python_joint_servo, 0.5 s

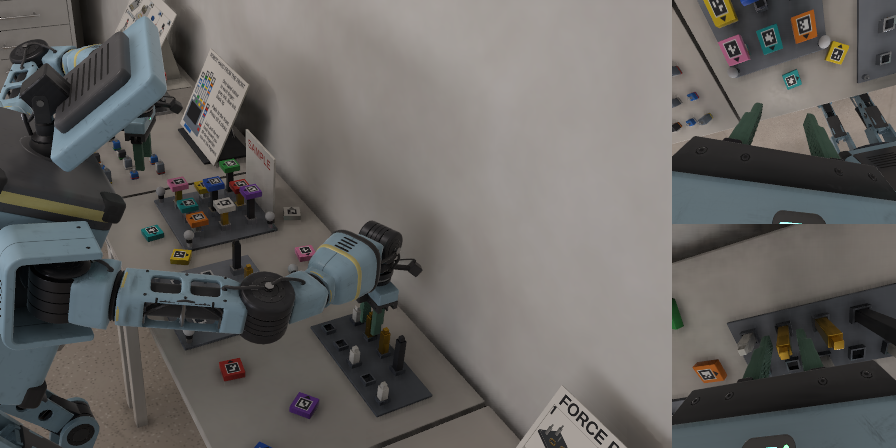R joints 106 28 -77 53 78 -90 24, 661 -284 47, 0 0 -100, -1 -100 0, 34. L joints 144 71 -99 132 -72 96 31, 361 304 208, 0 0 -100, -50 -86 0, 58. Torso joints 403. Base. Camera -59 -1319 1114, 43 72 -55, 88 -48 6
right.servo_j([1.849, 0.485, -1.349, 0.920, 1.355, -1.571, 0.425])
right.gripper.move(0.034)
left.servo_j([2.517, 1.239, -1.735, 2.296, -1.264, 1.679, 0.535])
left.gripper.move(0.058)
torso.move(0.403)
base.move(0.000, 0.000, 0.000)

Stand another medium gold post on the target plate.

right.servo_j([1.849, 0.486, -1.349, 0.922, 1.355, -1.572, 0.426])
right.gripper.move(0.026)
